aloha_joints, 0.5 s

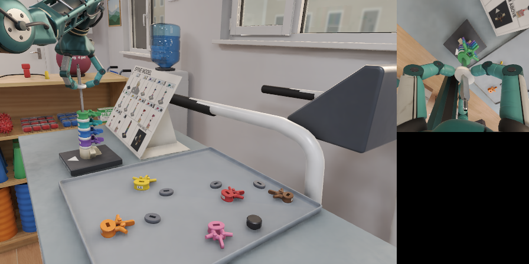R joints -40 42 73 38 -97 120, 442 394 1094, 0 0 -100, 35 -94 0, 35, tips 0 -26 136, 22 13 136, -22 13 136. Torso joints 842. Base. Camera 272 -439 1231, 55 77 -31, 82 -57 4
[-0.701, 0.733, 1.271, 0.660, -1.697, 2.103, 0.23, 0.000, -0.026, 0.136, 0.022, 0.013, 0.136, -0.022, 0.013, 0.136, 0.842, 0.000, 0.000, 0.000]

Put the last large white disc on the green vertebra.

[-0.702, 0.723, 1.253, 0.658, -1.673, 2.085, 0.21, 0.000, -0.025, 0.135, 0.021, 0.010, 0.135, -0.021, 0.011, 0.135, 0.842, 0.000, 0.000, 0.000]
